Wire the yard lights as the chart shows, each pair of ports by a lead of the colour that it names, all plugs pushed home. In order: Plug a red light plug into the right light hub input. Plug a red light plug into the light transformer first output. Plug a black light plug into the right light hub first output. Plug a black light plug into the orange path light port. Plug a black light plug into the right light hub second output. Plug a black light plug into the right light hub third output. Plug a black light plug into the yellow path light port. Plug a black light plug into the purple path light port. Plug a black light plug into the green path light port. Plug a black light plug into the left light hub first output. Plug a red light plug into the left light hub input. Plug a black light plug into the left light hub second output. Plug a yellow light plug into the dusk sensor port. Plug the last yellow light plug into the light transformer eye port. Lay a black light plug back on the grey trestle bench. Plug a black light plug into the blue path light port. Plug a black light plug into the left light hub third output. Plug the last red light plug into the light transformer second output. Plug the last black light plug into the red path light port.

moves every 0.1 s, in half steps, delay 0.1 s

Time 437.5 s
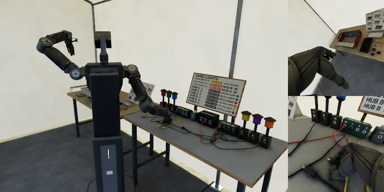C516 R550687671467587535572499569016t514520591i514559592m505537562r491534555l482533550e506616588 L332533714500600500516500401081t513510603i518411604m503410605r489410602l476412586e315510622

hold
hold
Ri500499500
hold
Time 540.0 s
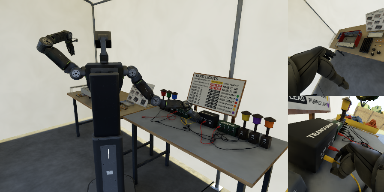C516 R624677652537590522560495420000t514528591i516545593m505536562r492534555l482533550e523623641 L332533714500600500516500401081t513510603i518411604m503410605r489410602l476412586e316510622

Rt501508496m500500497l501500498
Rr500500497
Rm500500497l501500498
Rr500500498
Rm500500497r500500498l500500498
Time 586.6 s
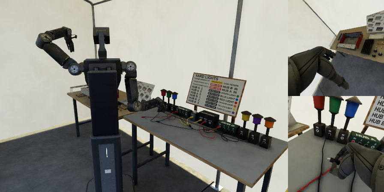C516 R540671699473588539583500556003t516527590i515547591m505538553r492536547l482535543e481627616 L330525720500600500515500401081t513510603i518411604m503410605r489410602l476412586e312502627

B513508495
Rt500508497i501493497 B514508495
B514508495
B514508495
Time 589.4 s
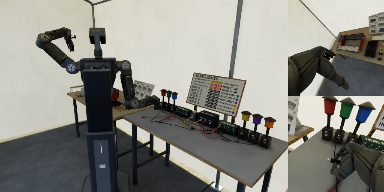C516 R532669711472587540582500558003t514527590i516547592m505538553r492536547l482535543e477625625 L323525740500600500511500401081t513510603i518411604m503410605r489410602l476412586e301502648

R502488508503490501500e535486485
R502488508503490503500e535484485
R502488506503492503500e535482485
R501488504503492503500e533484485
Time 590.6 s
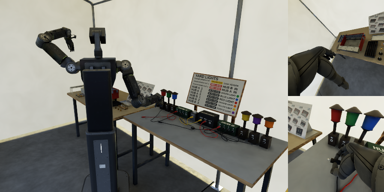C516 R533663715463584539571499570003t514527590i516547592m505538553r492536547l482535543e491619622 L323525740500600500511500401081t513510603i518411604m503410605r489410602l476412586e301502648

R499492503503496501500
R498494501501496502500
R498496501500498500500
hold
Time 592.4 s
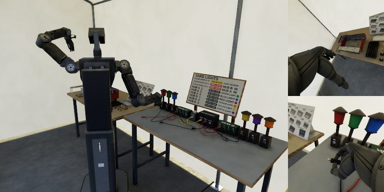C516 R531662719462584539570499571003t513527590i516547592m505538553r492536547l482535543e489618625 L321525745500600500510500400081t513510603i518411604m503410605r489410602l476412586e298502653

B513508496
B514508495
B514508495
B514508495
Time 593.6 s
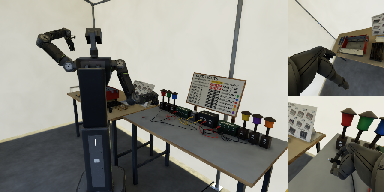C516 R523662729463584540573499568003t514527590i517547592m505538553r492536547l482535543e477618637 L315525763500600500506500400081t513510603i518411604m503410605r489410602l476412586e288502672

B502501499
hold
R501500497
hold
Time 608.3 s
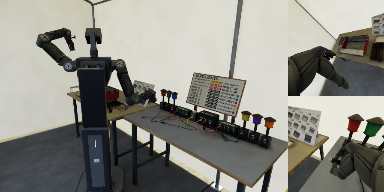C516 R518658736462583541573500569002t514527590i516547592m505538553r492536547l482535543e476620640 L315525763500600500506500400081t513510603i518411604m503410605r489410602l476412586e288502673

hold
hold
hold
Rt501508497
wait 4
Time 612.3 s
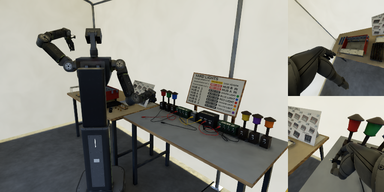C516 R517658736462583541573500569002t513527590i517547592m505538553r492536547l482535543e476620640 L315525763500600500506500400081t513510603i518411604m503410605r489410602l476412586e288502673

hold
hold
hold
hold
Rt503509497
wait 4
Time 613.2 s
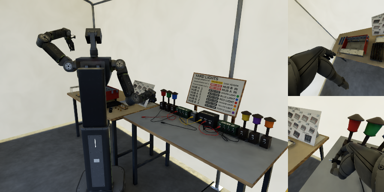C516 R518658736462583541573500569003t514527590i517547592m505538553r492536547l482535543e476620640 L315525763500600500506500400081t513510603i518411604m503410605r489410602l476412586e288502673

hold
hold
hold
hold
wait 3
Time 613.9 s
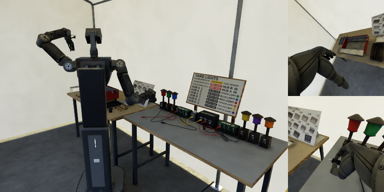C516 R517658736462583541573500569003t514527591i517547592m505538553r492536547l482535543e476620640 L315525763500600500506500400081t513510603i518411604m503410605r489410602l476412586e288502673

hold
hold
hold
hold
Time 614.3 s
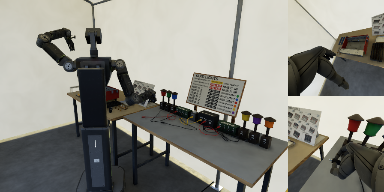C516 R517658736462583541573500569003t514527591i517547592m505538553r492536547l482535543e476620640 L315525763500600500506500400081t513510603i518411604m503410605r489410602l476412586e288502673

hold
hold
hold
hold
hold
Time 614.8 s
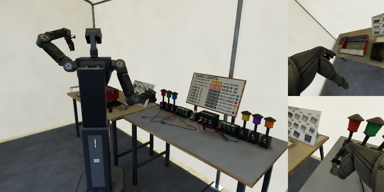C516 R517658736462583541573500569003t514527591i517547592m505538553r492536547l482535543e476620640 L315525763500600500506500400081t513510603i518411604m503410605r489410602l476412586e288502673

hold
hold
hold
hold
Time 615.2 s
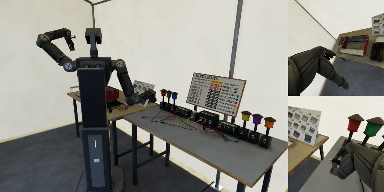C516 R517658736462583541573500569003t514527591i517547592m505538553r492536547l482535543e476620640 L315525763500600500506500400081t513510603i518411604m503410605r489410602l476412586e288502673

hold
hold
hold
hold
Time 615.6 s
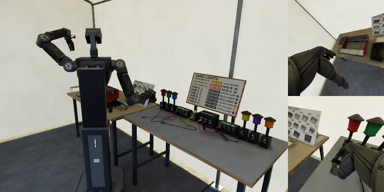C516 R517658736462583541573500569003t514527591i517547592m505538553r492536547l482535543e476620640 L315525763500600500506500400081t513510603i518411604m503410605r489410602l476412586e288502673

hold
hold
Rt502509495
hold
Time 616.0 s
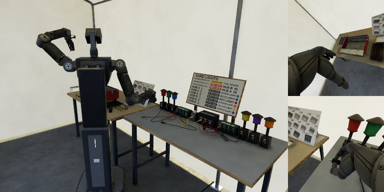C516 R517658736462583541573500569003t514527591i517547592m505538553r492536547l482535543e476620640 L315525763500600500506500400081t513510603i518411604m503410605r489410602l476412586e288502673

hold
hold
hold
hold
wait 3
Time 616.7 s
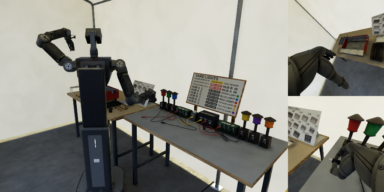C516 R517658736462583541573500569003t515527590i517547592m505538553r492536547l482535543e476620640 L315525763500600500506500400081t513510603i518411604m503410605r489410602l476412586e288502673

hold
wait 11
Rt501509496
hold
hold
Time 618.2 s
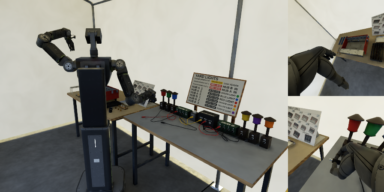C516 R517658736462583541573500569002t514527590i516547592m505538553r492536547l482535543e476620640 L315525763500600500506500400081t513510603i518411604m503410605r489410602l476412586e288502673

hold
hold
hold
hold
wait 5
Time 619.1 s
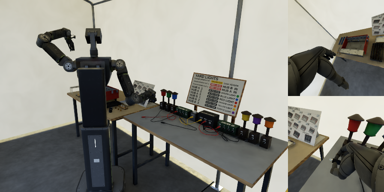C516 R517658736462583541573500569002t514527590i516547592m505538553r492536547l482535543e476620640 L315525763500600500506500400081t513510603i518411604m503410605r489410602l476412586e288502673

hold
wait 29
R501500497
R505498494
R512498490
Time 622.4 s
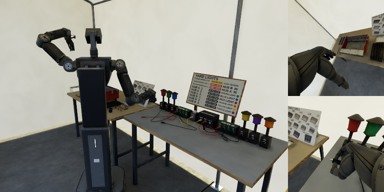C516 R518658736462583541573500569002t514527590i517547592m505538553r492536547l482535543e476620640 L315525763500600500506500400081t513510603i518411604m503410605r489410602l476412586e288502673

R516498484
R521498479
R524498476
R528496475
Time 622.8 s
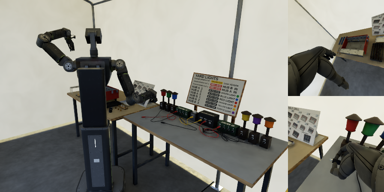C516 R521657734462583541573500569002t514527590i517547592m505538553r492536547l482535543e478619639 L315525764500600500506500400081t513510603i518411604m503410605r489410602l476412586e288502673

R528492475499500498500
R526486475
R522480476
R517474480503500501500
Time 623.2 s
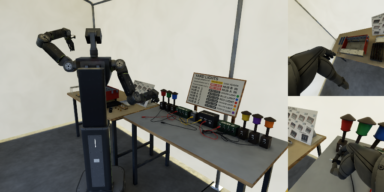C516 R525656730462583541573499569002t514527590i517547592m505538553r492536547l482535543e480617637 L315525764500600500506500400081t513510603i518411604m503410605r489410602l476412586e288502673

R512468484
R507464489503500503500
R506462494503500503500
R505462494505500503500
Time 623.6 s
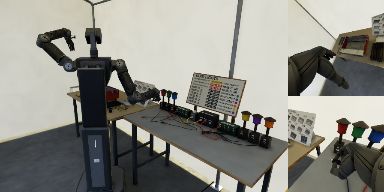C516 R527651727461582542573499569002t514527590i517547592m505538553r492536547l482535543e481615635 L315525763500600500506500400081t513510603i518411604m503410605r489410602l476412586e288502673

R505464494503500503500
R503462495503500503500
R505462494503500503500
R505462494505500503500
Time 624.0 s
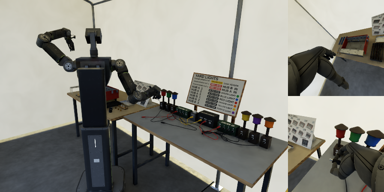C516 R528645727460581543573499568002t514527590i517547592m505538553r492536547l482535543e483614633 L315525763500600500506500400081t513510603i518411604m503410605r489410602l476412586e288502673

R505460494506500505500
R503460495
R503462495503500503500
R503462495503500503500
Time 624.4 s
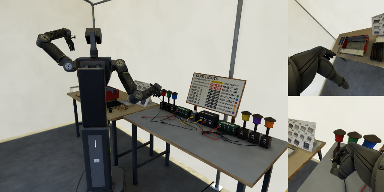C516 R529637726458579546573499568002t514527590i517547592m505538553r492536547l482535543e484612632 L315525763500600500506500400081t513510603i518411604m503410605r489410602l476412586e288502673

R505464494503500503500
R505462494503500503500
R504462492505500503500
R506462492505500503500
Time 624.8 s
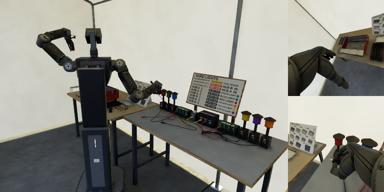C516 R529631725457577547573499568002t514527590i517547592m505538553r492536547l482535543e486610631 L315525763500600500506500400081t513510603i518411604m503410605r489410602l476412586e288502673

R506462492504500505500
R506462492503500503500
R506462492503500503500
R505464490503500503500
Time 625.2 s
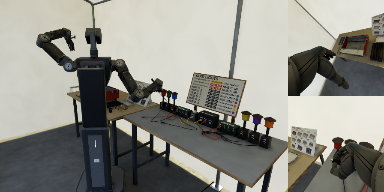C516 R531624724455575549573499568002t514527590i517547592m505538553r492536547l482535543e488609630 L315525763500600500506500400081t513510603i518411604m503410605r489410602l476412586e288502673

R503464491503500503500
R503462491505500503500
R503462491505498503500t501508497
R503460491
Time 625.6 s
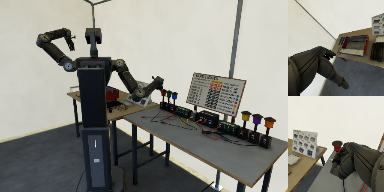C516 R531618723454573550573499568002t514527590i517547592m505538553r492536547l482535543e489608630 L315525763500600500506500400081t513510603i518411604m503410605r489410602l476412586e288502673

R503460491503500503500
R504460492503500503500
R504464492504500505500
R506464492
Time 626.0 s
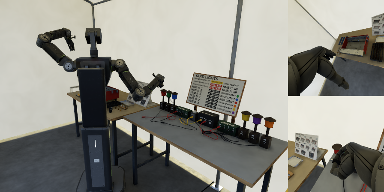C516 R532612721453572552573499568002t514527590i517547592m505538553r492536547l482535543e490606629 L315525763500600500506500400081t513510603i518411604m503410605r489410602l476412586e288502673

R505466490503500503500
R506468492503500503500
R504474492
R505480494503500501500
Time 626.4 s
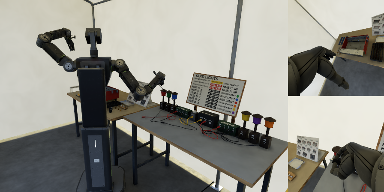C516 R533606720451570553573499568002t514527590i517547592m505538553r492536547l482535543e492604629 L315525763500600500506500400081t513510603i518411604m503410605r489410602l476412586e288502673

R503484495503500501500
hold
hold
hold
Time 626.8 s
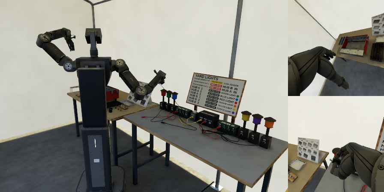C516 R534603720451568554573499568002t514527590i517547592m505538553r492536547l482535543e493604629 L315525763500600500506500400081t513510603i518411604m503410605r489410602l476412586e288502673

hold
hold
hold
hold
hold
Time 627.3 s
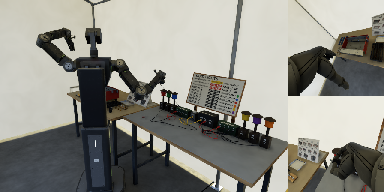C516 R534603720451568554573499568002t514527590i517547592m505538553r492536547l482535543e493604629 L315525763500600500506500400081t513510603i518411604m503410605r489410602l476412586e288502673

hold
hold
hold
hold
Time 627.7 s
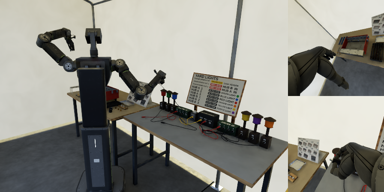C516 R534603720451568554573499568002t514527590i517547592m505538553r492536547l482535543e493604629 L315525763500600500506500400081t513510603i518411604m503410605r489410602l476412586e288502673

hold
hold
hold
hold
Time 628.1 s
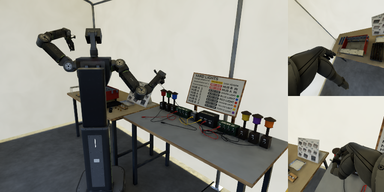C516 R534603720451568554573499568002t514527590i517547592m505538553r492536547l482535543e493604629 L315525763500600500506500400081t513510603i518411604m503410605r489410602l476412586e288502673

hold
hold
hold
hold
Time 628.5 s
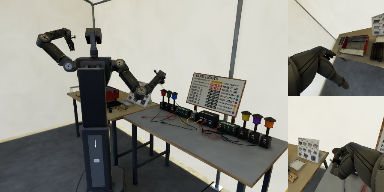C516 R534603720451568554573499568003t514527590i517547592m505538553r492536547l482535543e493604629 L315525763500600500506500400081t513510603i518411604m503410605r489410602l476412586e288502673

hold
hold
hold
hold
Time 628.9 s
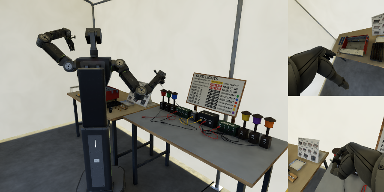C516 R534603720451568554573499568003t514527590i517547592m505538553r492536547l482535543e493604629 L315525763500600500506500400081t513510603i518411604m503410605r489410602l476412586e288502673

hold
hold
hold
hold
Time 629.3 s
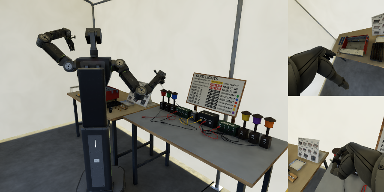C516 R534603720451568554573499568003t514527590i517547592m505538553r492536547l482535543e493604629 L315525763500600500506500400081t513510603i518411604m503410605r489410602l476412586e288502673

hold
hold
hold
hold
hold
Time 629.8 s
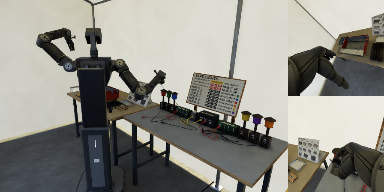C516 R534603720451568554573499568003t514527590i517547592m505538553r492536547l482535543e493604629 L315525763500600500506500400081t513510603i518411604m503410605r489410602l476412586e288502673

hold
hold
hold
hold
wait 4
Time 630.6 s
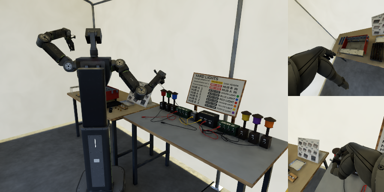C516 R534603720451568554573499568003t514527590i517547592m505538553r492536547l482535543e493604629 L315525763500600500506500400081t513510603i518411604m503410605r489410602l476412586e288502673

hold
hold
hold
hold
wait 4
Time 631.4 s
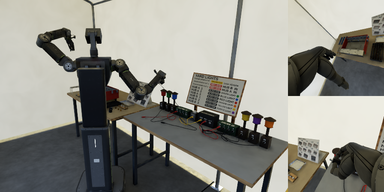C516 R534603720451568554573499568003t514527590i517547592m505538553r492536547l482535543e493604629 L315525763500600500506500400081t513510603i518411604m503410605r489410602l476412586e288502673

hold
hold
hold
hold
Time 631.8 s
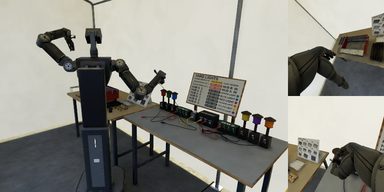C516 R534603720451568554573499568003t514527590i517547592m505538553r492536547l482535543e493604629 L315525763500600500506500400081t513510603i518411604m503410605r489410602l476412586e288502673

hold
hold
hold
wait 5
Rt503509497
